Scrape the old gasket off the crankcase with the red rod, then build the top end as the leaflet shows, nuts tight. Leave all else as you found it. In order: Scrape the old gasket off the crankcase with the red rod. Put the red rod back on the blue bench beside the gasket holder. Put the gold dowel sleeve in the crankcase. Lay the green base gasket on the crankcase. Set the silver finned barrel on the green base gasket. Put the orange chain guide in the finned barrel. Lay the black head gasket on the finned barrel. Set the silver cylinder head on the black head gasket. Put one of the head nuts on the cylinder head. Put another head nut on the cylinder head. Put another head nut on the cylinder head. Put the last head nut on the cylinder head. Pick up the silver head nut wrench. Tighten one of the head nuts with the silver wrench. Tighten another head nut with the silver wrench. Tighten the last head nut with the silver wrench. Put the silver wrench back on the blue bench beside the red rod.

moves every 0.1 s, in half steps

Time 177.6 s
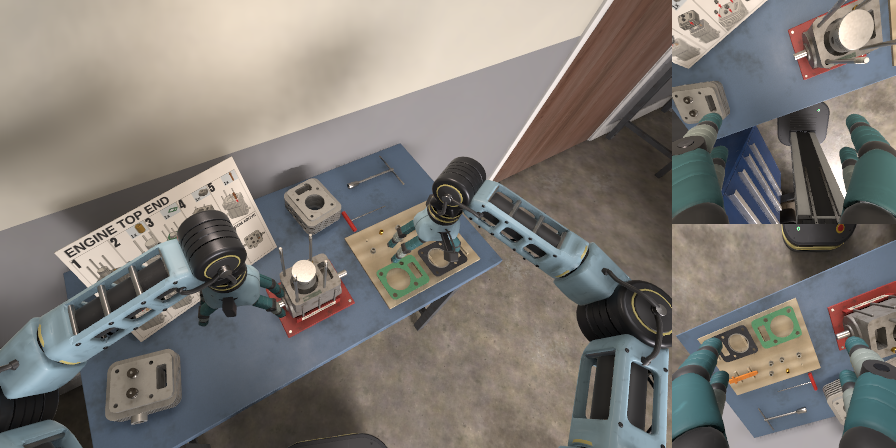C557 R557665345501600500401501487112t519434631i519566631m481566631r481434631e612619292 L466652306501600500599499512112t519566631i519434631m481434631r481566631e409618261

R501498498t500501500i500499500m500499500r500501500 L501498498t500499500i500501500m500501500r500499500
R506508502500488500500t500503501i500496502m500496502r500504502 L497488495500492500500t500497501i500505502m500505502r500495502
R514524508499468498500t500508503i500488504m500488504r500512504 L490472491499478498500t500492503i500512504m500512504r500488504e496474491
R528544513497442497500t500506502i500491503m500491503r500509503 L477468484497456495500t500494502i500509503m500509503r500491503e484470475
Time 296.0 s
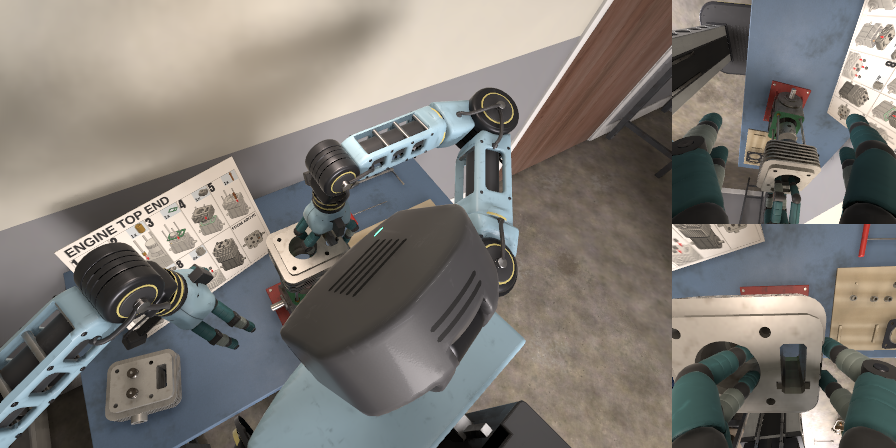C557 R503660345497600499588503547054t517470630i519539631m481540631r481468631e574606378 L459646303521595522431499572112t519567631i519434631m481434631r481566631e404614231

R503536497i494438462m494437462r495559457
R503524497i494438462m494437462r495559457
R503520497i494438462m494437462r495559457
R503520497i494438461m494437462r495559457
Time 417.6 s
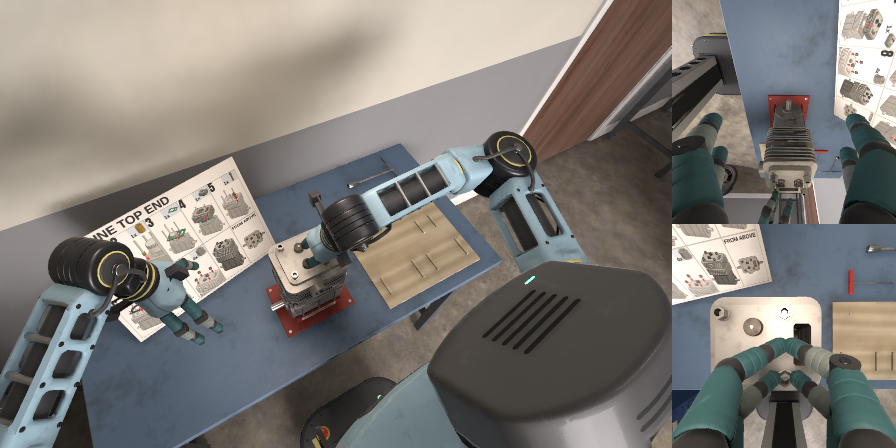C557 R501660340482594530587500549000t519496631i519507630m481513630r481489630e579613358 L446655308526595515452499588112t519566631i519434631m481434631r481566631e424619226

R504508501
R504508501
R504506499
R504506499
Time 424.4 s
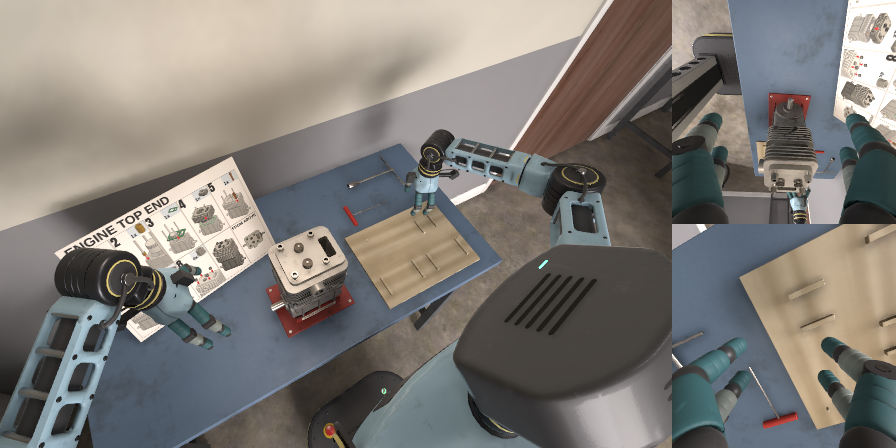C557 R572710413500600501512501401069t519457631i519543631m481543631r481457631e628634365 L450655306525595518445499583112t519566631i519434631m481434631r481566631e435619223

B509445556
B510440562
B511438564
B511439563
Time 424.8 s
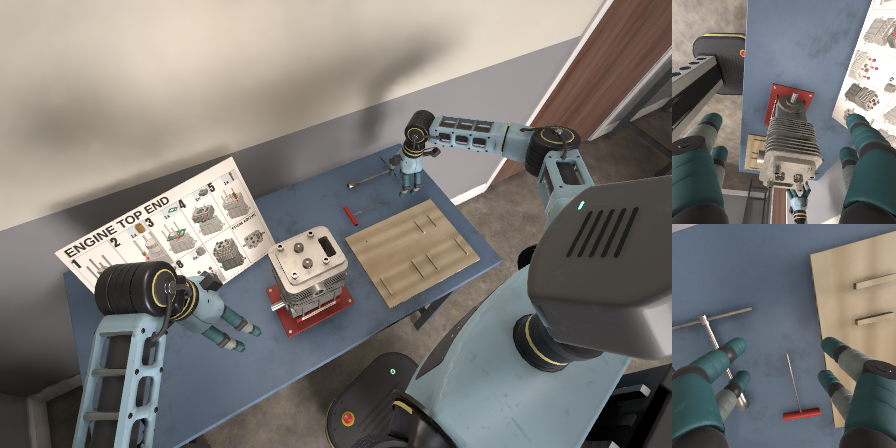C557 R562711431500600500530500405069t519457631i519543631m481543631r481457631e625634393 L461655304522595522431499572112t519566631i519434631m481434631r481566631e461619219

B510443559
B509449553
B507456545
B505466535
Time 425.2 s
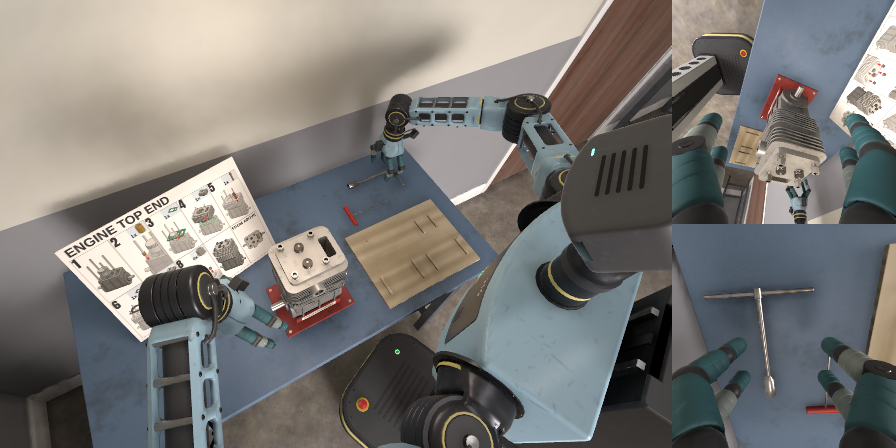C557 R550711445500600500545500411069t519457631i519543631m481543631r481457631e618634417 L471655304518595524420499560112t519566631i519434631m481434631r481566631e484619219

B503477523
B502490511
hold
hold
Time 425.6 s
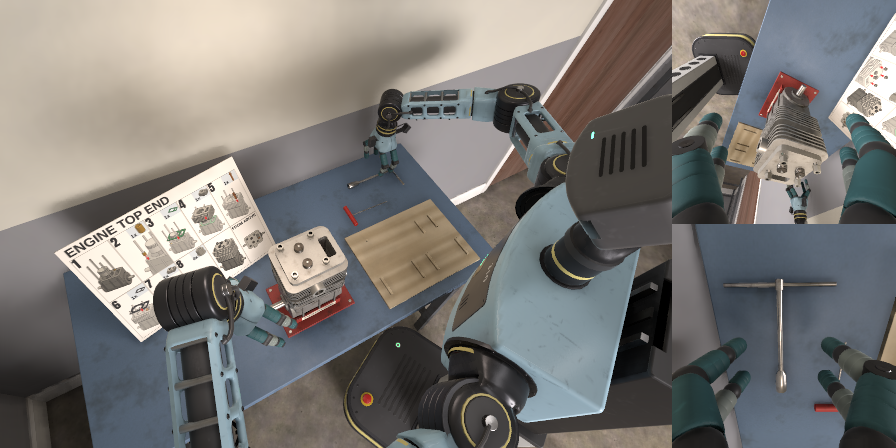C557 R546711448500600500549500413069t519457631i519543631m481543631r481457631e616634424 L474655304517595525418499557112t519566631i519434631m481434631r481566631e491619220

hold
hold
hold
hold
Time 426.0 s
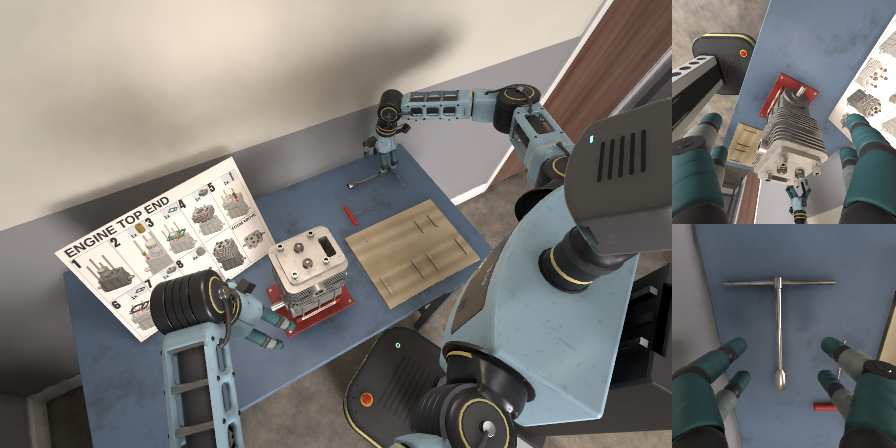C557 R546711448500600500549500413069t519457631i519543631m481543631r481457631e616634423 L473655303517595525418499557112t519566631i519434631m481434631r481566631e490619220

hold
hold
Rt500499500i500501500
Rt500494501i500506501m500505501r500495501
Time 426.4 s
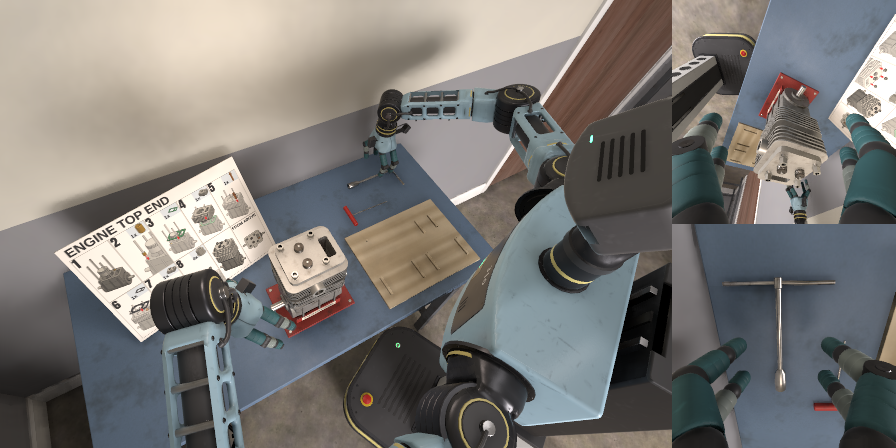C557 R546711448500600500549500413069t519457631i519543631m481543631r481457631e616634423 L473655303517595525418499557112t519566631i519434631m481434631r481566631e490619220

Rt500486501i500514501m500514501r500486501
Rt500480500i500520500m500520500r500480500
Rt500482499i500518499m500519499r500481499
hold
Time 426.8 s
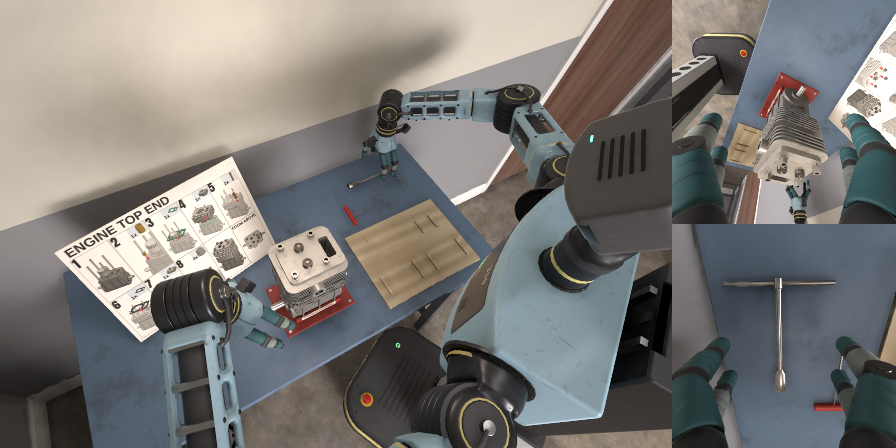C557 R546711448500600500549500413105t519438632i519560632m481560632r481440632e616634423 L473655303517595525418499557112t519566631i519434631m481434631r481566631e490619220

Ri500506499
hold
hold
R498512499t500510500i500490500m500490500r500510500
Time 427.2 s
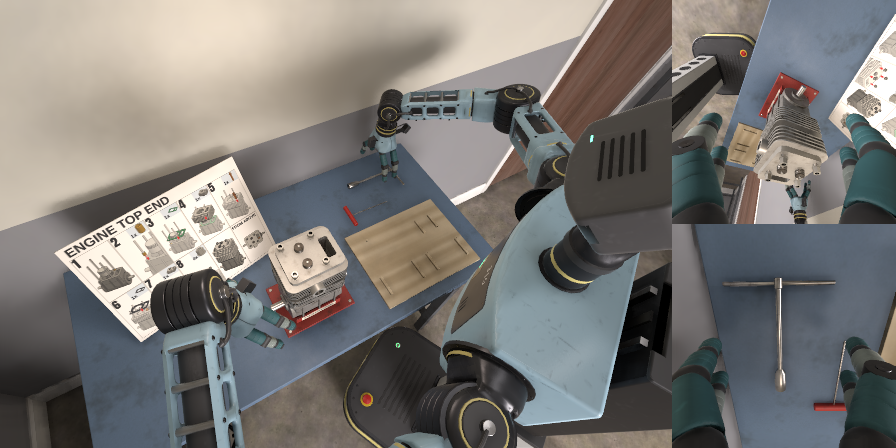C557 R546711448500600500549500413112t519434631i519566631m481566631r481434631e616634423 L473655303517595525418499557112t519566631i519434631m481434631r481566631e490619220

R493524502t500505501i500496502m500495502r500504502
R489534501t500506502i500490503m500490503r500510503
R487536503t500506499i500493499m500493499r500507499
R487538501t500509499i500492499m500491499r500508499
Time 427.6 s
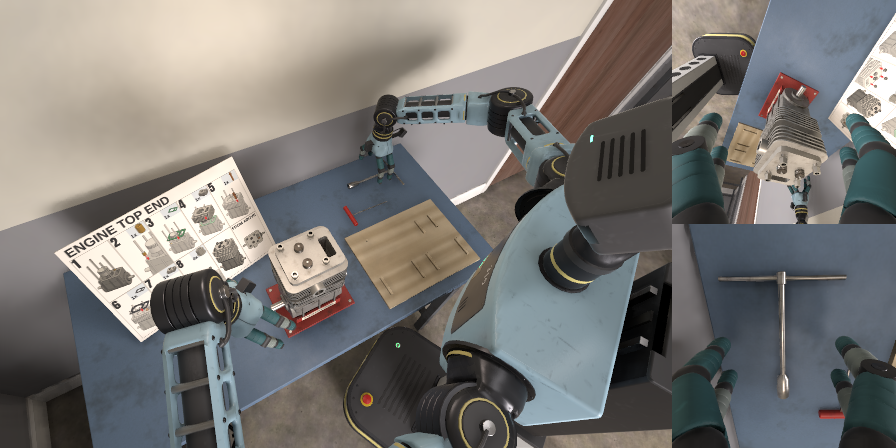C557 R544716449500600500549500413096t519443632i519555633m481555633r481444633e613636423 L473655303517595525418499557112t519566631i519434631m481434631r481566631e490619220

R490538499i500494498m500493498r500506498
R492538500t500510499i500491499m500491499r500509499
R492540500t500511494i500490497m500489495r500510497
R494542498t500512490i500489492m500489490r500511493
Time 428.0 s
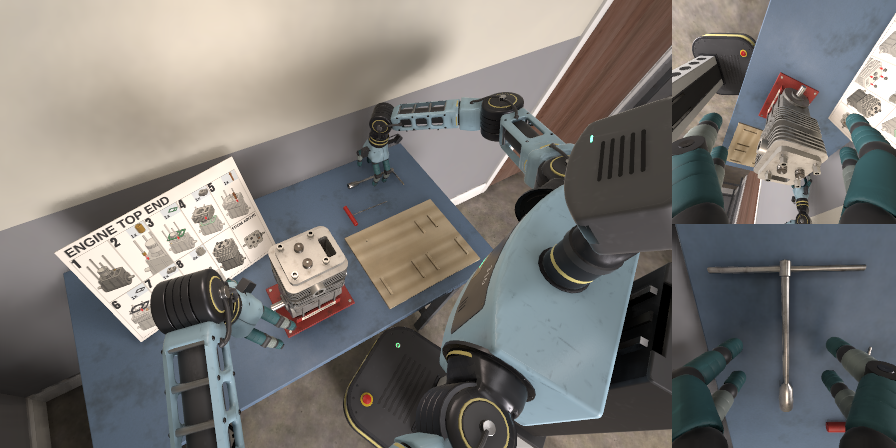C557 R542723449500600500549500413073t519456629i519545630m481545630r481454630e609639422 L473655303517595525418499557112t519566631i519434631m481434631r481566631e490619220

R496542499t500517482i500487486m500485484r500513486
R501542498t500514485i500484483m500485484r500516483
R503540497t500511488i500487485m500488487r500514485
R505534495t500509493i500490489m500491491r500510489
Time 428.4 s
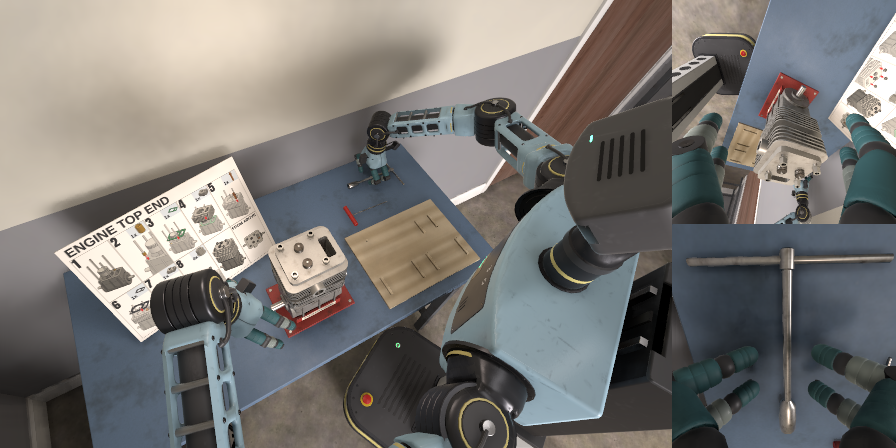C557 R542729449500600500548500413042t519472612i519530615m481530614r481469616e606642421 L473655303517595525418499557112t519566631i519434631m481434631r481566631e490619220

R505528495t500509497i500492494m500492495r500509494
R503518497t500504499i500491497m500491497r500508497
Rt500505500i500497499m500497499r500503499
Ri500496499m500495499r500504499
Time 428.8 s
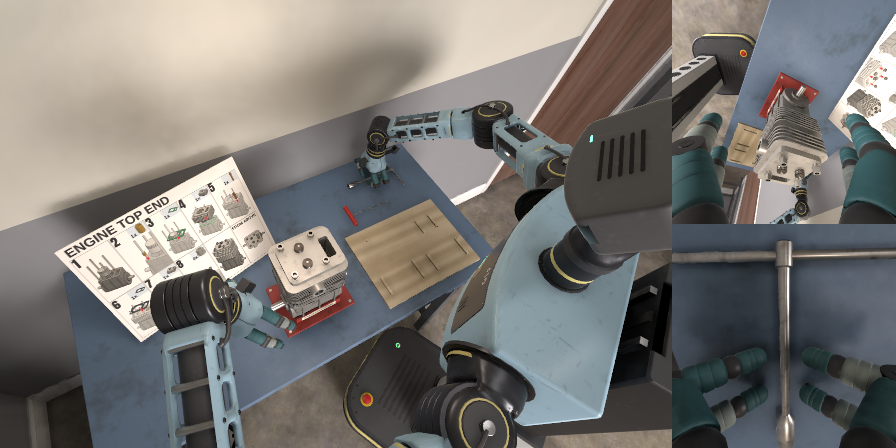C557 R542733448500600500549500413026t519480609i519522610m481521609r481478610e605644420 L473655303517595525418499557112t519566631i519434631m481434631r481566631e490619220

Rt500502499i500498498m500498498r500503498
Rt500503498i500494497m500494497r500506497
Rt500500499i500498500m500499500r500502500
Rt500500501
R502500499t500499501
R502502499
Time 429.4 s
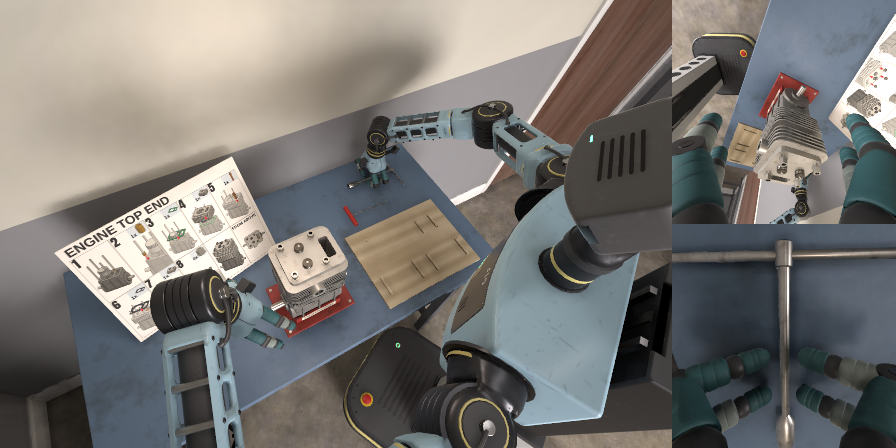C557 R542734448500600500549500413021t519482609i519519609m481518609r481481609e605644420 L473655303517595525418499557112t519566631i519434631m481434631r481566631e490619220

R502504499
hold
R500504500
R500504500
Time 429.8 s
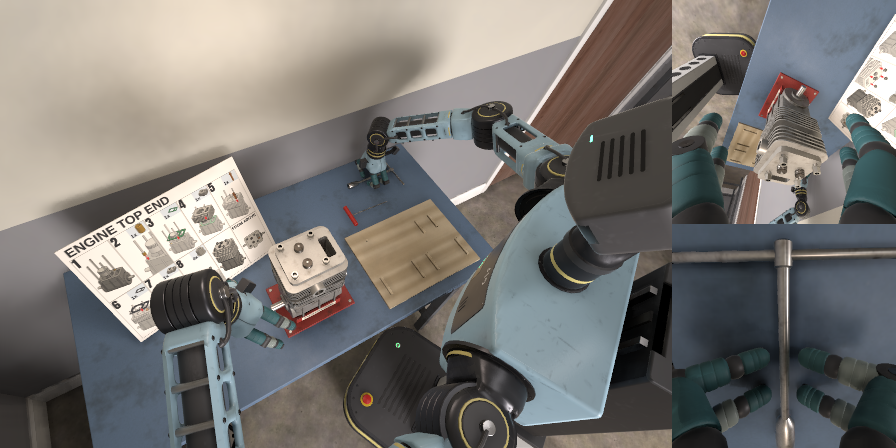C557 R542734448500600500549500413021t519482609i519519609m481519609r481481609e605644420 L473655303517595525418499557112t519566631i519434631m481434631r481566631e490619220

hold
R501504498
hold
hold
Rt500505500i500495500m500495500r500505500
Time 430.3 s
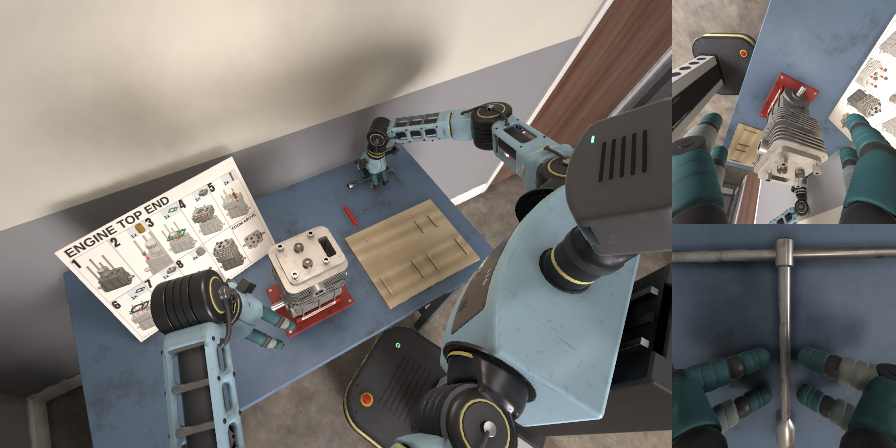C557 R542735448500600500548501413021t519482609i519519609m481519609r481482609e605644420 L473655303517595525418499557112t519566631i519434631m481434631r481566631e490619220

R502502499
hold
R502502499t500504501i500496501m500495501r500504501
Rt500504501i500496501m500496501r500504501
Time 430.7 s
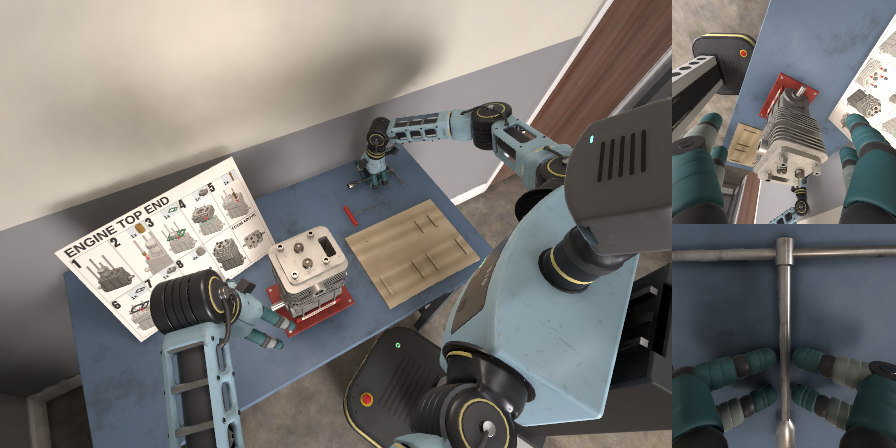C557 R542735448500600500549500413011t519487609i519514609m481514609r481487609e605644420 L473655303517595525418499557112t519566631i519434631m481434631r481566631e490619220

Rt500504501i500496501m500496501r500504501
Rt500505500i500495500m500501500r500505500
Rt500501500i500499500m500499500r500501500
Rt500503497i500495496m500495496r500504496
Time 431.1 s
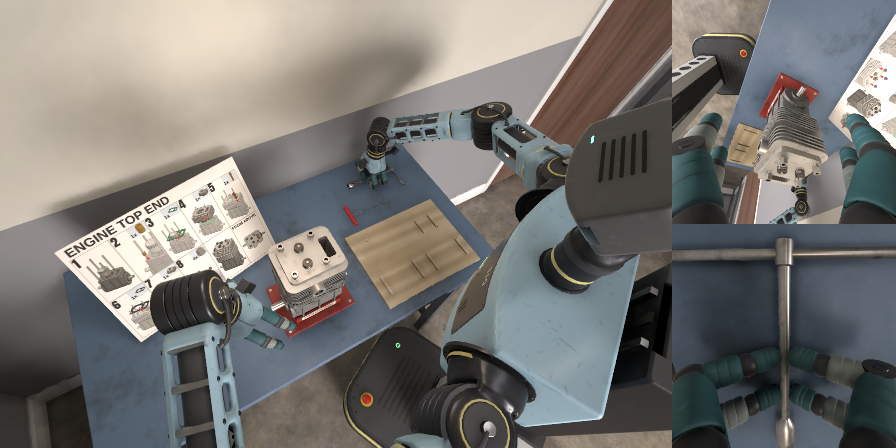C557 R542734448500600500549501413004t519491609i519511609m481512609r481490609e605644420 L473655303517595525418499557112t519566631i519434631m481434631r481566631e490619220

R502504499t500505495i500491493m500489493r500508493
Rt500507493i500488490m500487490r500511490
Rt500507495i500489492m500489492r500511492
Rr500510493
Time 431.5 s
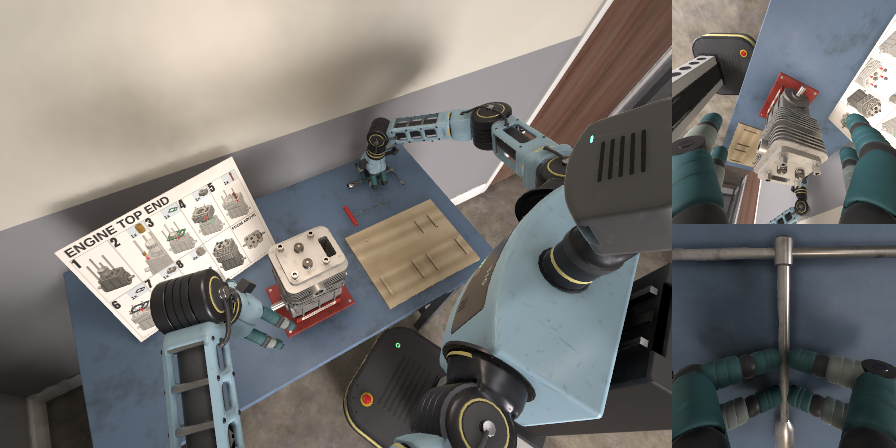C557 R542735448500600500549500413002t519491607i519509607m481509608r481491607e605645420 L473655303517595525418499557112t519566631i519434631m481434631r481566631e490619220

R508498502t500506496
R517494505
R535492507
R553494510
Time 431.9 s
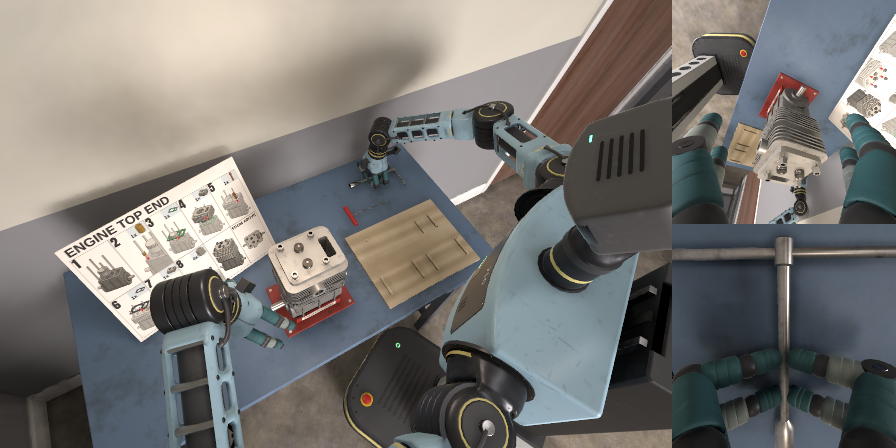C557 R544735449500600500549500413002t519491608i519509608m481509608r481491608e607644421 L473655303517595525418500557112t519566631i519434631m481434631r481566631e490619220

R569496512
R577498514
R581498515
R580498517
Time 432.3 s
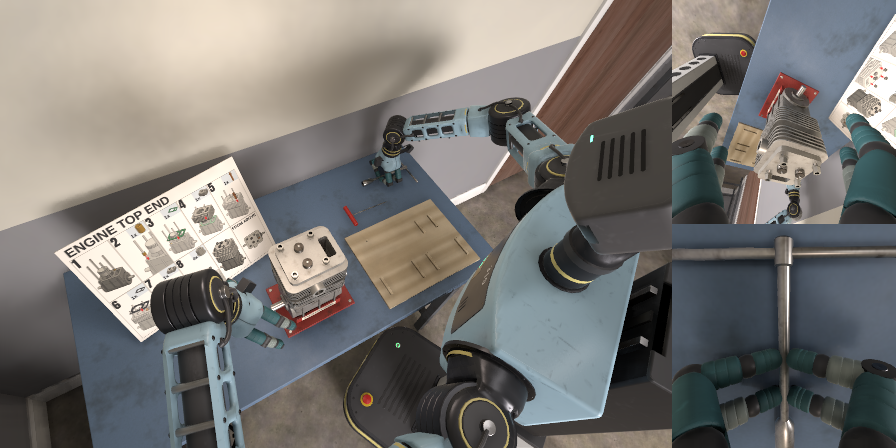C557 R556734451500600501549501413002t519491608i519509608m481509608r481491608e617642422 L473655303517595525418499557112t519566631i519434631m481434631r481566631e490619220

R580496519
R580496519
R578496518
R578494516
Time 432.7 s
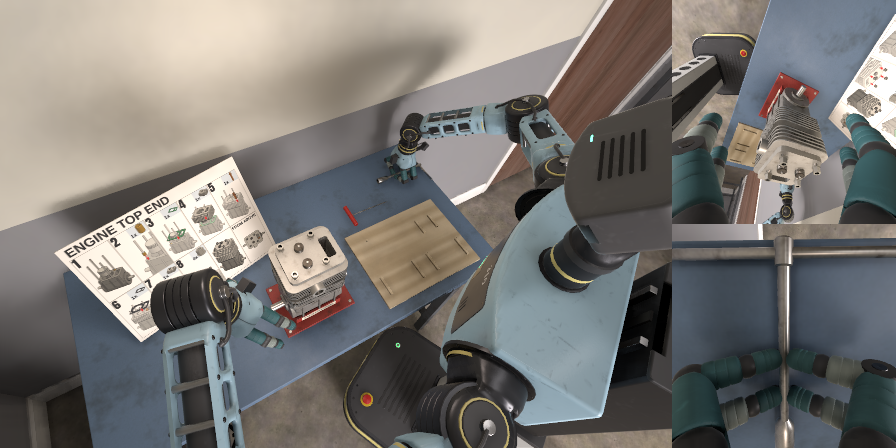C557 R569734455499600500549501413002t519491608i519509608m481509608r481491608e626639421 L473655303517595525418499557112t519566631i519434631m481434631r481566631e490619220

R574494511
R566498509
R548500506
R528500503
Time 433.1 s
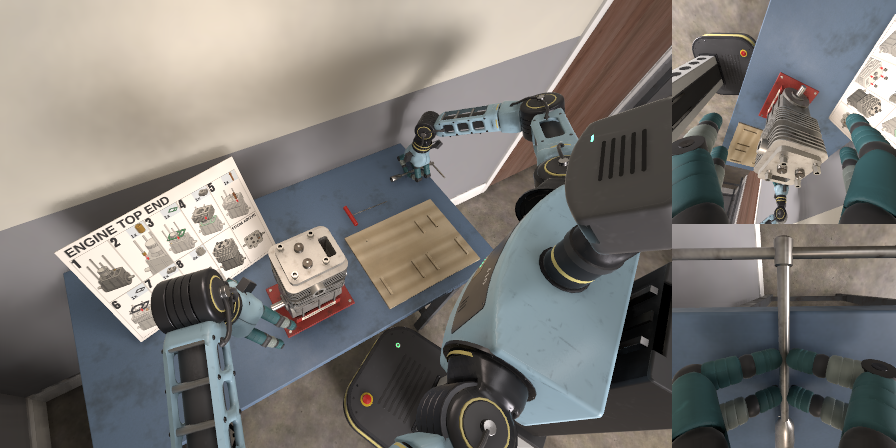C557 R580734457499600500549501413002t519491608i519509608m481509608r481491608e633636420 L474655303517595525418499557112t519566631i519434631m481434631r481566631e490619220

hold
hold
hold
R501498498502500501500t500505497i500492495m500492495r500508495
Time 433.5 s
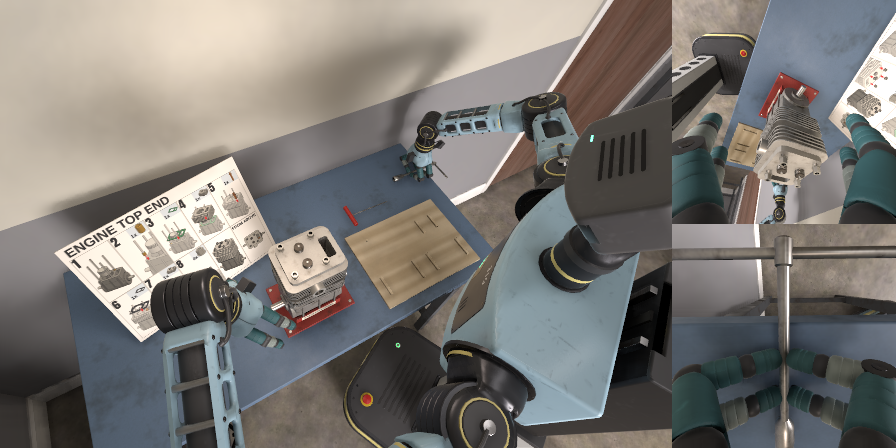C557 R581734457500600500549500413002t519491608i519509608m481509608r481491608e634636420 L473655303517595525418499557112t519566631i519434631m481434631r481566631e490619220

Rt500502499i500497498m500497498r500503498
Rt500499500i500501500m500501500r500499500
Rt500497500i500503500m500503500r500497500
Rt500496499i500504499m500504499r500496499
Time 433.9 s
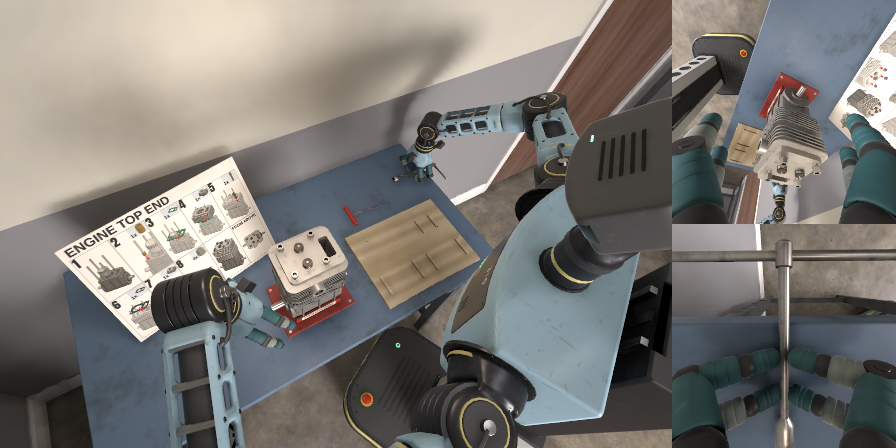C557 R581734457499600501549501413005t519490608i519511608m481511608r481489608e634636420 L473655303517595525418499557112t519566631i519434631m481434631r481566631e490619220

hold
Rt500497500i500502500m500502500r500498500
Rt500498501i500501501m500501501r500498501
Rt500494501i500506501m500506501r500494501
Rt500494501i500506501m500506501r500494501
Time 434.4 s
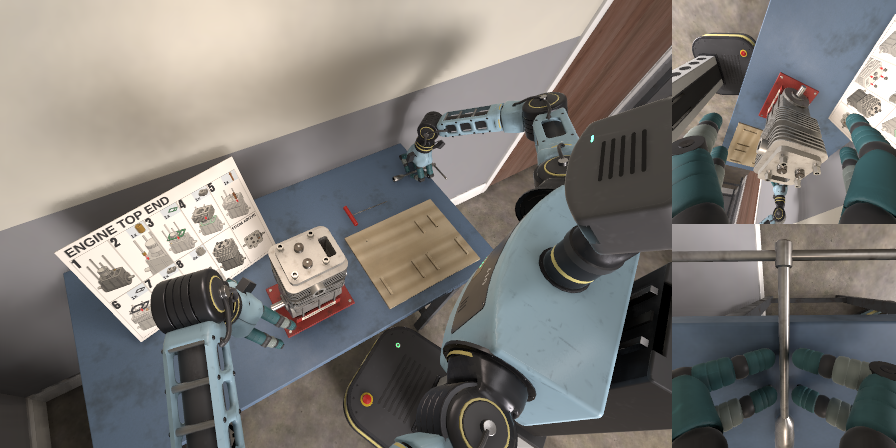C557 R581734457499600501549501413013t519485608i519515608m481515608r481485608e634636420 L473655303517595525418499557112t519566631i519434631m481434631r481566631e490619220

hold
hold
R502496499
R502480499r500499500
